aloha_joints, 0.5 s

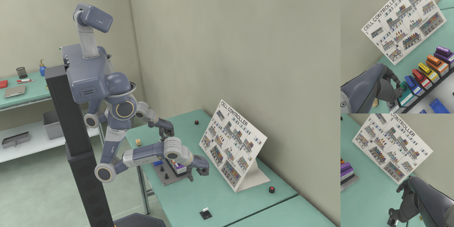R joints -1 -17 37 122 32 -78 -36, 328 -319 142, 0 0 -100, 100 8 0, 31, tips 15 15 124, 15 79 125, 6 43 74, -10 41 66, -21 39 60. L joints -37 -17 -4 117 -21 -67 33, 334 55 108, 2 -1 -100, -99 15 -2, 2, tips 15 -35 124, 16 -59 125, 7 -45 62, -10 -43 56, -22 -42 51. Torso joints 680. Base. Camera -68 -1171 986, 29 82 -49, 92 -38 -9
[-0.638, -0.300, -0.062, 2.047, -0.370, -1.175, 0.582, 0.02, 0.015, -0.035, 0.124, 0.016, -0.059, 0.125, 0.007, -0.045, 0.062, -0.010, -0.043, 0.056, -0.022, -0.042, 0.051, -0.010, -0.298, 0.646, 2.129, 0.567, -1.356, -0.620, 0.33, 0.015, 0.015, 0.124, 0.015, 0.079, 0.125, 0.006, 0.043, 0.074, -0.010, 0.041, 0.066, -0.021, 0.039, 0.060, 0.680, 0.000, 0.000, 0.000]

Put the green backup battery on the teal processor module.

[-0.635, -0.309, -0.064, 2.006, -0.379, -1.128, 0.602, 0.00, 0.017, -0.047, 0.120, 0.018, -0.046, 0.121, 0.007, -0.045, 0.063, -0.010, -0.043, 0.056, -0.022, -0.042, 0.051, -0.010, -0.297, 0.646, 2.128, 0.566, -1.357, -0.620, 0.33, 0.015, 0.015, 0.124, 0.015, 0.079, 0.125, 0.006, 0.043, 0.073, -0.010, 0.041, 0.066, -0.021, 0.039, 0.060, 0.680, 0.000, 0.000, 0.000]
